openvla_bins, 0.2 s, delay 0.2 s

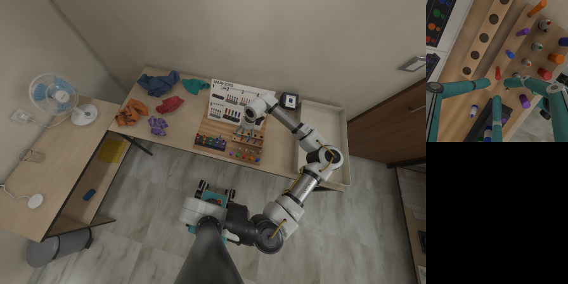R 195 -51 938, 0 36 93, -26 90 -35, 25, tips 0 -19 199, 16 10 199, -16 10 200. Base. Camera 999, 0 -36 -93

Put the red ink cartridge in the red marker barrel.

128 129 133 128 128 128 37 128 128 128 128 128 128 128 128 128 128 128 128
